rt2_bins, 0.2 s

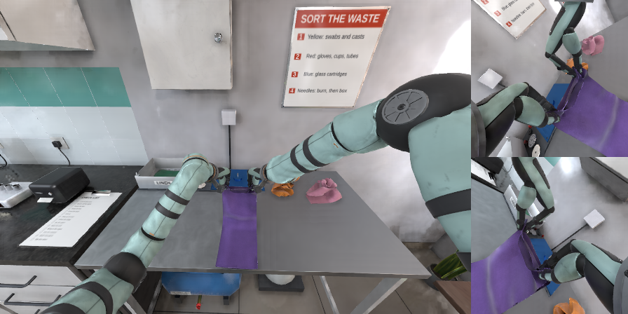R 589 -49 192, 17 10 -98, 86 47 19, 0, tips 13 32 106, 20 42 105, 7 41 107. L 587 51 194, 18 -10 -98, -86 47 -20, 0, tips 13 -32 105, 16 -42 105, 3 -41 107. Base. Head 1 27. Camera 110 2 599, 87 2 -50, 2 -100 0

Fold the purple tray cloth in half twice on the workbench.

0 122 128 121 128 128 128 255 128 128 128 128 128 128 128 128 128 121 128 122 128 128 128 255 128 128 128 128 128 128 128 128 128 128 128 128 128 128
